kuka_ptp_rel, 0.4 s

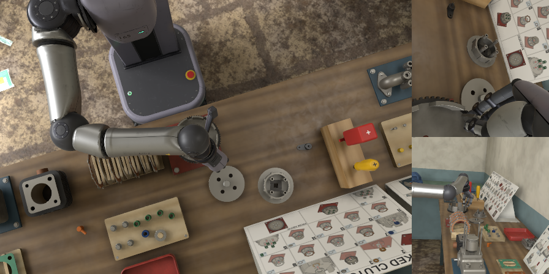R joints 88 13 100 87 -106 -83 40, 489 106 119, -24 -15 -96, 80 53 -28, 0, tips 13 34 104, 18 45 106, 1 43 104, -11 38 102. Torso joints 703. Base. Camera 548 71 1122, -11 3 -99, 30 95 0

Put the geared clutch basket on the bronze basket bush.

PTP_REL {A1 0.07, A2 0.71, A3 -0.33, A4 0.22, A5 0.60, A6 0.52, A7 -0.77}
SET_thumb({thumb_x -1.4, thumb_y -0.4, thumb_z 0.1})
SET_middle({middle_x -0.2, middle_y -0.6, middle_z -1.2})
